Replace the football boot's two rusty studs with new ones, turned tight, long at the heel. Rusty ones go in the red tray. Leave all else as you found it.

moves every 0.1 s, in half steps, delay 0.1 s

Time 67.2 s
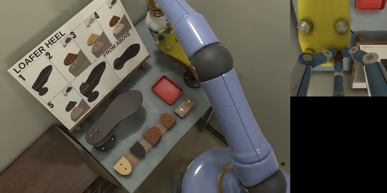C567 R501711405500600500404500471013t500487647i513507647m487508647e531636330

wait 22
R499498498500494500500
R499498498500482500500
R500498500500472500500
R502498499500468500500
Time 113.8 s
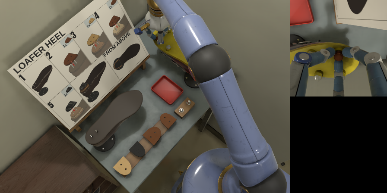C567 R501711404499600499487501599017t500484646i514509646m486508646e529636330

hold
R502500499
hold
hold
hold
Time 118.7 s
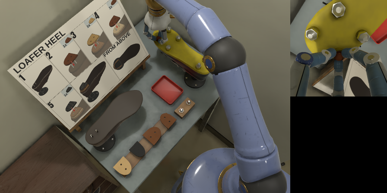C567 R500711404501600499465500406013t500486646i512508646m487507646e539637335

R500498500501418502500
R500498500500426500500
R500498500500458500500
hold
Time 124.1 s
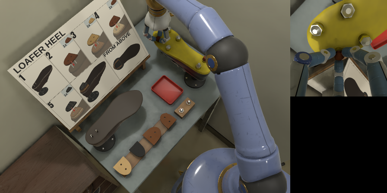C567 R500711404501600500456500410016t500484646i514507646m486509646e539636334

R499500498500564500500m502498499
R499500498502564499500m502498499
R500500500500564500500
R500500500500564500500
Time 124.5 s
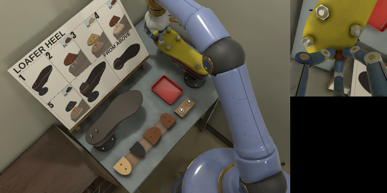C567 R500711405501600499421501439016t500484646i514508646m486508646e537636334

R500500500500564500500m502498499
R500500500499564498500t500502499i497501499
R500500500499564498500m503498498
R500500500500564500500
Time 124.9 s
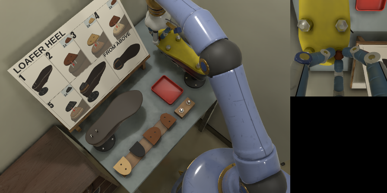C567 R501711405501600499403501476016t500484646i514508646m486508646e536636333

R500498500502564499500
R500498500500564500500m503498499
R499500498500564500500t500503500
R500500500500564500500
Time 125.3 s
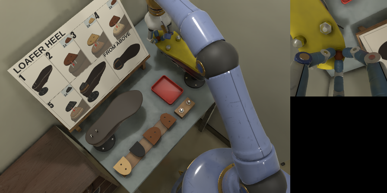C567 R501711405501600498404501528016t500485646i514509646m487508646e534636332

R500498500500564500500t500503499i498500499
R500500500500564500500i498499499m504497498
R500500500502564499500
R498500501502564499500
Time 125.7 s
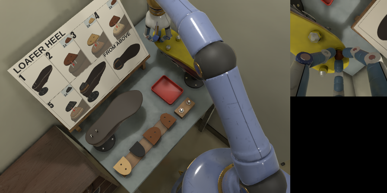C567 R501711405500600498427501568015t500485646i514509646m487508646e532636331

R497500499500564500500
R500500500500564500500
R500500500500564500500
R499498498500560500500
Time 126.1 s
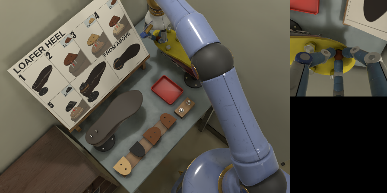C567 R501711405500600499465501594015t500485646i514508646m487508646e530636330

R500500500500538500500t500503498
Rm504497498
hold
hold
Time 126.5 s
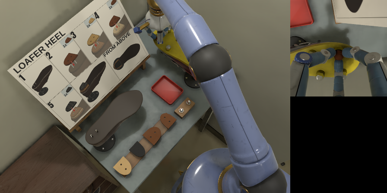C567 R501711404499600499487501599015t500485646i514508646m487508646e530636330

R497498499m505497498
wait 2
Rt500501500i499499500m503498499
Rt500503499i496497498m505497498
R500500500t500506497i492495496m509495495
hold
Rt500507497i492495496
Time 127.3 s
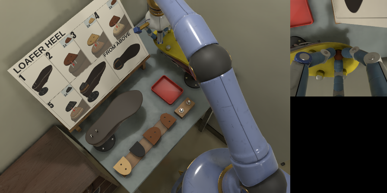C567 R501711404500600499487501599014t500485646i513507645m487507646e530636330

Rt500504499i495497498m506497498
hold
hold
Rt500504498m506496497
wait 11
R500500500500482500500
R499500498500452500500
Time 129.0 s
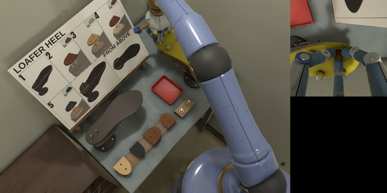C567 R501711404500600499482501598014t500485646i513508646m487507646e530636330

R500498500500428500500t500505498m507497496
R500498500500418500500i494495497m509497496
R502500499500416500500t500506497i494494496m510497495
R502498499498418501500
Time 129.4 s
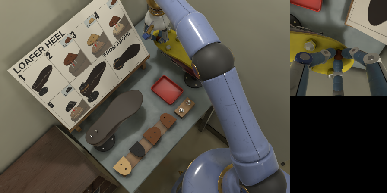C567 R501711405500600499439501579013t500485646i512508646m487506646e531636331

R500498500498418501500
R500498500500416500500i494494496
R500498500500416500500
R502498499500418500500
